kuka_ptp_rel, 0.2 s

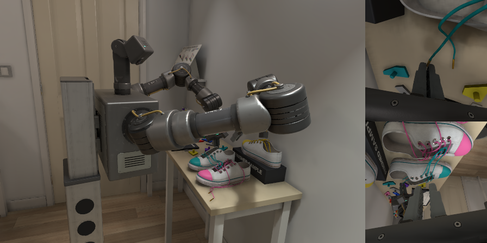R joints 119 51 -101 116 -55 33 66, 469 -187 210, -1 59 -81, -97 -21 -14, 12. L joints 116 -2 -129 93 -61 8 79, 586 92 53, 28 19 -94, -94 23 -24, 2. Torso joints 610. Base. Camera -154 -898 507, 45 86 -25, 89 -46 4

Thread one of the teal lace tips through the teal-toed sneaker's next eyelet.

R: PTP_REL {A1 0.18, A2 0.31, A3 -0.26, A4 -0.67, A5 -0.18, A6 1.27, A7 6.15}
L: PTP_REL {A1 -1.46, A2 -2.69, A3 -3.74, A4 -6.60, A5 -5.48, A6 6.56, A7 -9.54}
L: GRIP(0.0)
